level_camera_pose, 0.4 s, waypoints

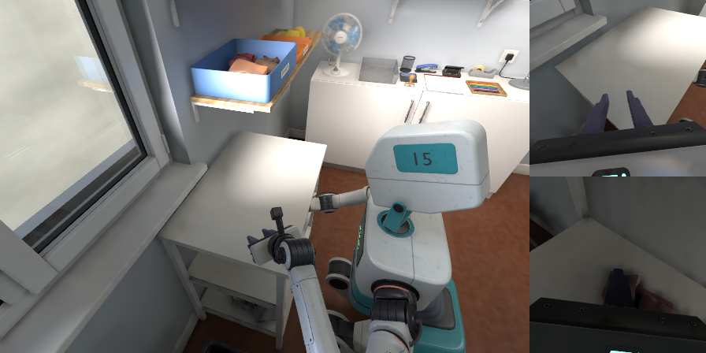R -202 1062 742, -69 71 -14, -19 0 98, 0. L -36 660 472, -35 67 65, 88 -1 48, 40. Base. Camera 1545, -2 66 75, 100 2 0
R450766435431571486481500598000 L491665368465567565588499548040 B500500500

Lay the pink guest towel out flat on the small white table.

hold
